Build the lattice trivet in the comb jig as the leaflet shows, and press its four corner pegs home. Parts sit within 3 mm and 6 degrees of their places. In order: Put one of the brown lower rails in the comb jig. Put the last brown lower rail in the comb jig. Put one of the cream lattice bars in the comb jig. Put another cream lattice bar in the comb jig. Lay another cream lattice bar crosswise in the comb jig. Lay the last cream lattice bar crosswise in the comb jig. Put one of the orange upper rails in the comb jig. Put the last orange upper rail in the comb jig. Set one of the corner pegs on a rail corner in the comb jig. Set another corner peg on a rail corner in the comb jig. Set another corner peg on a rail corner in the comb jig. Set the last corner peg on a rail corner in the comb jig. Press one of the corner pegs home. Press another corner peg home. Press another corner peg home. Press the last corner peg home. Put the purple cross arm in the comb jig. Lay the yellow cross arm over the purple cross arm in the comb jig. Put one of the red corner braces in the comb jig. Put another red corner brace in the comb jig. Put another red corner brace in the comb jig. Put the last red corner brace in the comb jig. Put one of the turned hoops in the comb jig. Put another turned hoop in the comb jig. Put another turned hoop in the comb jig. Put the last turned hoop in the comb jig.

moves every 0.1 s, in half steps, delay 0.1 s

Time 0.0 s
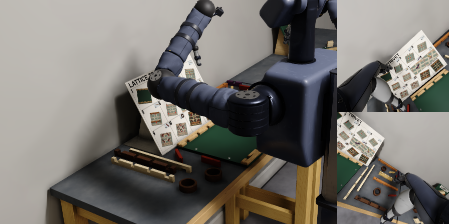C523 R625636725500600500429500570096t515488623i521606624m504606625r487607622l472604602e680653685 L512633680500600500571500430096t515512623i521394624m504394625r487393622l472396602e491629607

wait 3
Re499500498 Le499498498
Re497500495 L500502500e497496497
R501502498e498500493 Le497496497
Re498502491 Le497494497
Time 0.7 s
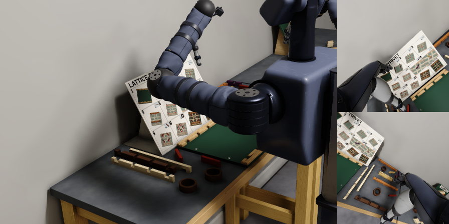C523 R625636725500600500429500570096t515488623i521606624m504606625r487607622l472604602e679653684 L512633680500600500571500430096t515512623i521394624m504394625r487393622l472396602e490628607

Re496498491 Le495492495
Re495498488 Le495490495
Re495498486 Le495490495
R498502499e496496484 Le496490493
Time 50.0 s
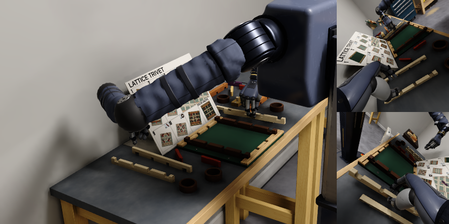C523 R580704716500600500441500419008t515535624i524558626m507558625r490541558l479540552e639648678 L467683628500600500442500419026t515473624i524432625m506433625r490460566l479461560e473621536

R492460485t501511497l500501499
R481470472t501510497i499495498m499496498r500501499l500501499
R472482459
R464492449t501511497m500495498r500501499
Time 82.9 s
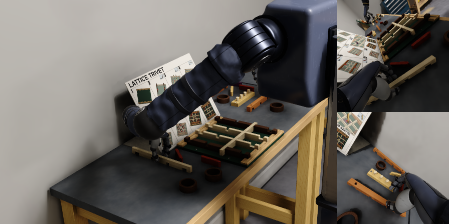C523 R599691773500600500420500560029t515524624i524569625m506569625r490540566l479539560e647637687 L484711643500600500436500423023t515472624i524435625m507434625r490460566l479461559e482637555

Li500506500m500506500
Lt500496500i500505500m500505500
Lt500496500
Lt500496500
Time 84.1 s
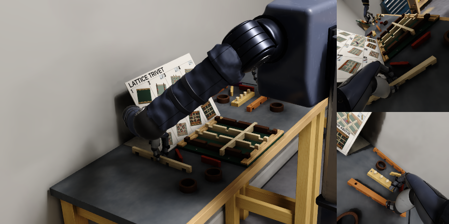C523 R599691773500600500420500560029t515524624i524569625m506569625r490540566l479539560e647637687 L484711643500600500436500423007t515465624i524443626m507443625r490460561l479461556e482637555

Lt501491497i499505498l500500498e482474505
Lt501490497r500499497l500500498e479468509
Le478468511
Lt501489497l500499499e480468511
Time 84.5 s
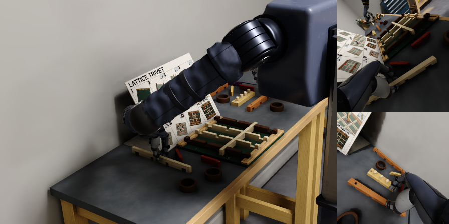C523 R599691773500600500420500560029t515524624i524569625m506569625r490540566l479539560e647637687 L484711643500600500436500423008t515466624i524443625m506443625r490460559l479460553e479632556

Lr499499499l500499499e482468512
Le484468514
Le484470514
L501492498r500498499l500499499
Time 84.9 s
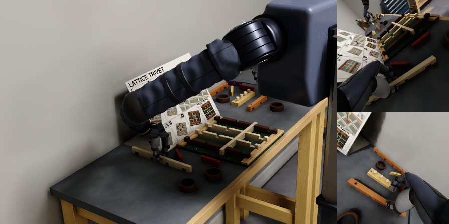C523 R599691773500600500420500560029t515524624i524569625m506569625r490540566l479539560e647637687 L484711644500600500436500423008t515466624i524443625m506443625r490459557l479459552e475625558

L501484498
L500470500
L499456502
L502452501
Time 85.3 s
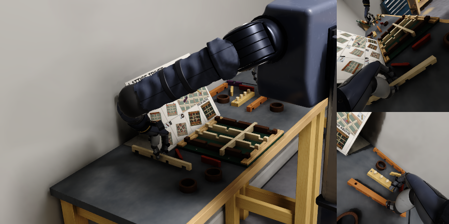C523 R599691773500600500420500560029t515524624i524569625m506569625r490540566l479539560e647638687 L484707643500600500436500423008t515466624i524443625m506443626r490457556l478458551e473621558

L502450499
L510456492501494498500
L523466485501488498500
L540480476498482499500
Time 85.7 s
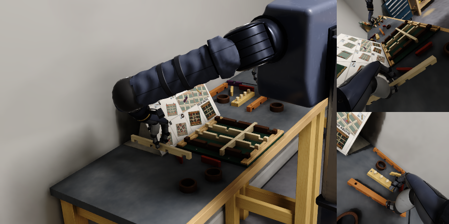C523 R599691773500600500420500560029t515524624i524569625m506569625r490540566l479539560e647638687 L485696643500600500438500422008t515466624i524443625m506443626r490457556l478458551e470615554

L554488469499476502500e487468472
L564496463500472500500e491470473
L568498463501472498500e497488472
L566498470501472498500e504516470
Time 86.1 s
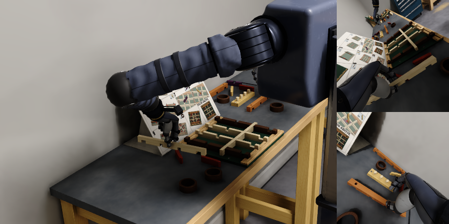C523 R599691773500600500420500560029t515524624i524569625m506569625r490540566l479539560e647637687 L496694636500600500452500412008t515466624i524443625m506443626r490457556l478458551e467609548

L559498481500470500500e512540472
L549498497500468500500e519548484
L544500512500470500500
L538500527500470500500
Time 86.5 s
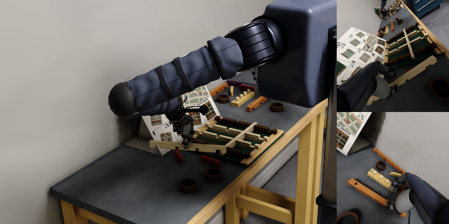C523 R599691773500600500420500560029t515524624i524569625m506569625r490540566l479539560e647638687 L508693632500600500470500405008t515466624i524443625m506443626r490457556l478458551e470616542

L533498538500470500500
L530498543500470500500
L529500545500470500500
L529500545500470500500
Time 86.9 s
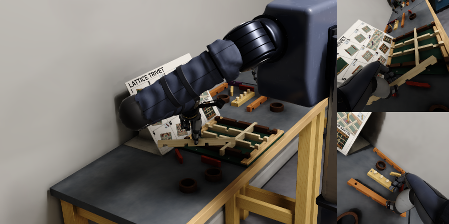C523 R599691773500600500420500560029t515524624i524569625m506569625r490540566l479539560e647637687 L517693640501600500495500400008t515466624i524443625m506443626r490457556l478458551e475627548

L532498544500470500500
L532498544499470502500
L530498543499470502500e537532556
L528500543500470500500e537526556
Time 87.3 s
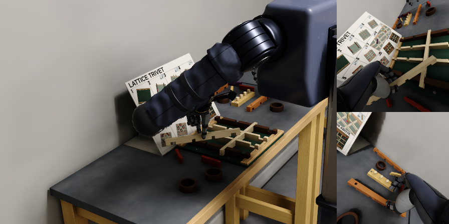C523 R599691773500600500420500560029t515524624i524569625m506569625r490540566l479539560e647637687 L523693649501600500516500401008t515466624i524443625m506443626r490457556l478458551e483636559

L528498543500470500500
L530498543500472500500
L530498543499472502500
L530498543501470502500e546510560
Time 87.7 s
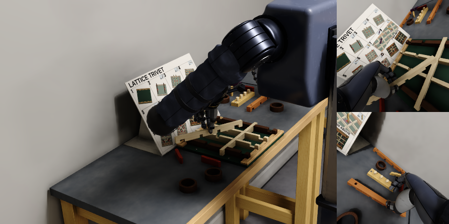C523 R599691773500600500420500560029t515524624i524569625m506569625r490540566l479539560e647637687 L530693660501600499541499409008t515466624i524443625m506443626r490457556l478458551e492642571

L530498543502470501500e545504562
L529498545500470500500e551506557
L530498543500472500500e558506555
L530498543500472500500e561502552
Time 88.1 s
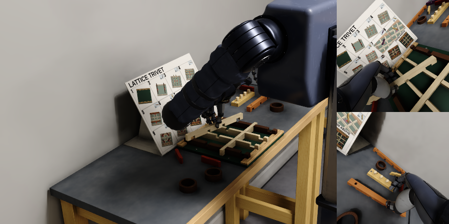C523 R599691773500600500420500560029t515524624i524569625m506569625r490540566l479539560e647638687 L536693670501600500561499421008t515466624i524443625m506443626r490457556l478458551e503644584

L528500541500470500500e556494555
L526504534499474502500e547490548
L519508528499482502500e537486539
L511514520500488500500e525490523
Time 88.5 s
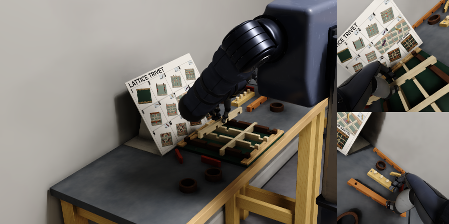C523 R599691773500600500420500560029t515524624i524569625m506569625r490540566l479539560e647638687 L542693678501600500575499434008t515466624i524443625m506443626r490457556l478458551e515643596

L504522509e514500508
L500526500e508506500
L501522498e505504497
L501514498502500501500
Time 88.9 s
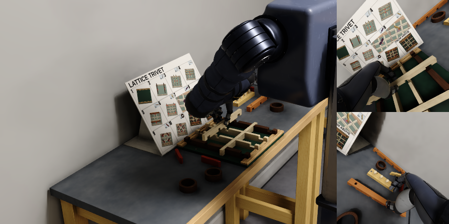C523 R599691773500600500420500560029t515524624i524569625m506569625r490540566l479539560e647637687 L544698682501600499580499440008t515466624i524443625m506443626r490457556l478458551e519643599

L500510500
hold
hold
L501500498
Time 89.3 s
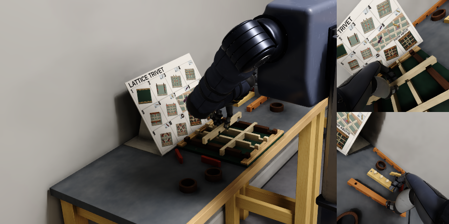C523 R599691773500600500420500560029t515524624i524569625m506569625r490540566l479539560e647637687 L544700682500600500580500440008t515466624i524443625m506443626r490457556l478458551e520643599

hold
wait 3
L501502498499498502500
L501504498499498504500
L501506498
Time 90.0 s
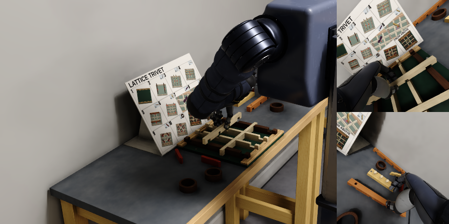C523 R599691773500600500420500560029t515524624i524569625m506569625r490540566l479539560e647637687 L544701681499600500580500440008t515466624i524443625m506443626r490457556l478458551e520643599

L498506499
L498504499
L500504500
L500504500
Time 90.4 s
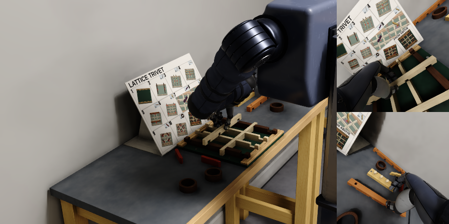C523 R599691773500600500420500560029t515524624i524569625m506569625r490540566l479539560e647637687 L544702681499600499580501441008t515466624i524443625m506443626r490457556l478458551e521643599

L500504500
L501504498
L501504498
L500504500
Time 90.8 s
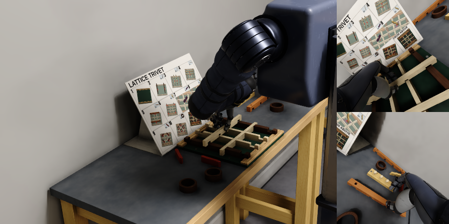C523 R599691773500600500420500560029t515524624i524569625m506569625r490540566l479539560e647637687 L544703681499600499580501441008t515466624i524443625m506443626r490457556l478458551e521644599

L500504500
L500506500
L498506499
L500506500
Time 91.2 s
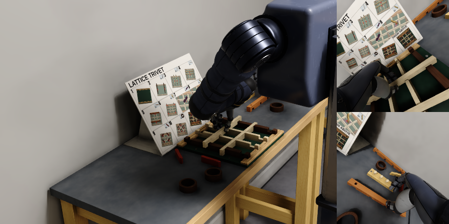C523 R599691773500600500420500560029t515524624i524569625m506569625r490540566l479539560e647637687 L544704681499600499580501441008t515466624i524443625m506443626r490457556l478458551e522644599

L501506498
L501506498
L501508498
L501510498
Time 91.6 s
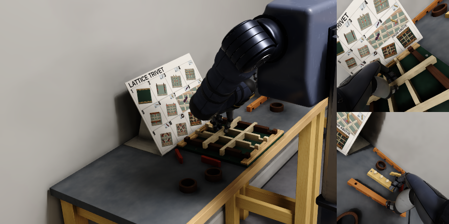C523 R599691773500600500420500560029t515524624i524569625m506569625r490540566l479539560e647637687 L544705681498600500580501441008t515465624i524443625m506443626r490457556l478458551e522644598

L501508498t500491497i499505499
L501506498
L502504501
L502504501
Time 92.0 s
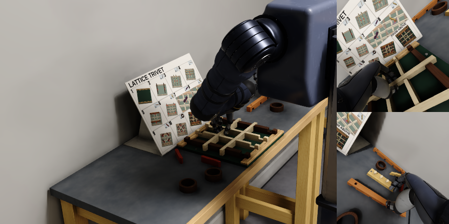C523 R599691773500600500420500560029t515524624i524569625m506569625r490540566l479539560e647637687 L544707681499600500580501440008t515465624i524443626m506443626r490457556l478458551e522645598

L501504498t500492497
Lt500492498
hold
Lt501491497
Lt501490497
Lt501491497
Lt500494498i499504498m500504498
Lt500498499i500501499m500501499
Lt500501500i500499500m500499500
L500502500t500502500i500498500m500498500
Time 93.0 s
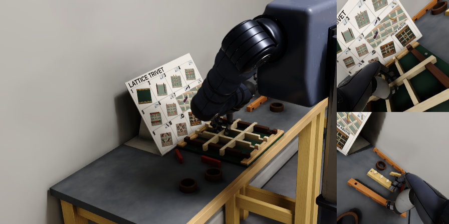C523 R599691773500600500420500560029t515524624i524569625m506569625r490540566l479539560e647637687 L544708681498600500580501440009t515466624i524443626m506442626r490457556l478458551e523645598

Lt500503500i500497500m500497500
Lt500504500i500496500m500496500
Lt500505500i500493500m500493500r500502504l500502504
Lm500495500r500501503l500501503
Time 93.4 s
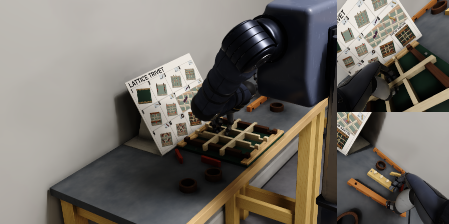C523 R599691773500600500420500560029t515524624i524569625m506569625r490540566l479539560e647637687 L544708681499600499580501440016t515469624i524438626m506438626r490457556l478458551e523645598

Lr500502507l501502506
Li500499500r500500504
Lr500500504l500500503
R500502500 L500494500r500500502l500500502
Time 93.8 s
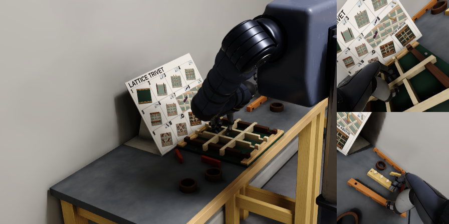C523 R599691773500600500420500560029t515524624i524569625m506569625r490540566l479539560e647637687 L544708681499600499580501441024t515472624i524434626m506434626r490459563l479461557e523645598

R500506500 L501486498r500500502l500500502
R499512498 L499474498
R499514498 L499464498r500500502
R501516498 L500460500r500501501e486488507
